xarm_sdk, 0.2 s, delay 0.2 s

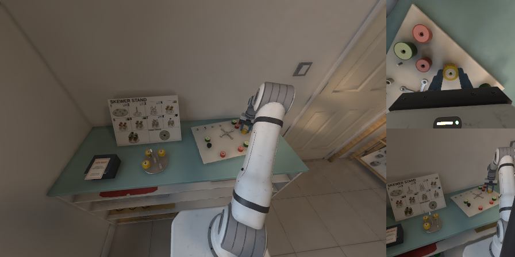R 623 -280 37, 0 0 -100, -58 -82 0, 37. Base. Camera 6 143 671, 72 -6 -69, -9 -100 0
arm.set_servo_cartesian([623.3, -280.2, 37.0, -180.0, 0.0, -35.2])
arm.set_gripper_position(287)
base.move(0.0, 0.0, 0.0)

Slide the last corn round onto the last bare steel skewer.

arm.set_servo_cartesian([612.1, -251.0, 97.4, -180.0, -0.1, -31.5])
arm.set_gripper_position(210)
base.move(-0.1, 0.0, 0.0)
